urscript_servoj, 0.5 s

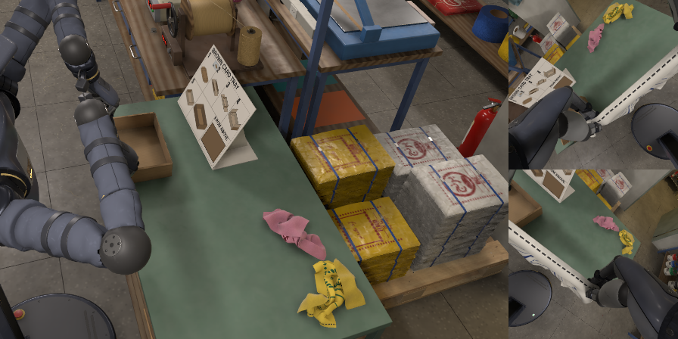R joints 112 47 -72 134 109 -101 85, 315 -134 1300, -36 -3 -93, 93 8 -36, 0, tips 16 44 125, 26 52 126, 6 49 127, -10 43 56, -22 42 51. L joints 133 38 -95 131 114 -84 86, 315 84 1301, -36 4 -93, -93 9 36, 0, tips 14 -39 125, 25 -48 125, 6 -48 126, -10 -43 56, -22 -42 51. Torso joints 848. Base. Camera 226 -1037 2270, 33 62 -72, 93 -36 11
servoj([1.9502, 0.8118, -1.2605, 2.3395, 1.8946, -1.7711, 1.4907]) # right
rq_move(255) # right
set_thumb([0.016, 0.044, 0.125]) # right
set_index([0.026, 0.052, 0.126]) # right
set_middle([0.006, 0.049, 0.127]) # right
set_ring([-0.010, 0.043, 0.056]) # right
set_little([-0.022, 0.042, 0.051]) # right
servoj([2.3132, 0.6597, -1.6494, 2.2790, 1.9852, -1.4686, 1.4950]) # left
rq_move(255) # left
set_thumb([0.014, -0.039, 0.125]) # left
set_index([0.025, -0.048, 0.125]) # left
set_middle([0.006, -0.048, 0.126]) # left
set_ring([-0.010, -0.043, 0.056]) # left
set_little([-0.022, -0.042, 0.051]) # left
set_torso([0.848])
set_base([0.000, 0.000, 0.0000])

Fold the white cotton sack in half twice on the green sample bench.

servoj([2.0013, 0.8054, -1.2377, 2.3488, 2.0177, -1.7827, 1.5350]) # right
set_thumb([0.018, 0.068, 0.114]) # right
set_index([0.021, 0.038, 0.121]) # right
set_middle([0.005, 0.036, 0.119]) # right
set_ring([-0.011, 0.042, 0.056]) # right
set_little([-0.021, 0.041, 0.052]) # right
servoj([2.3417, 0.6602, -1.6052, 2.2885, 2.0903, -1.4953, 1.5124]) # left
set_thumb([0.018, -0.066, 0.114]) # left
set_index([0.020, -0.037, 0.120]) # left
set_middle([0.005, -0.036, 0.119]) # left
set_ring([-0.010, -0.042, 0.056]) # left
set_little([-0.021, -0.041, 0.051]) # left
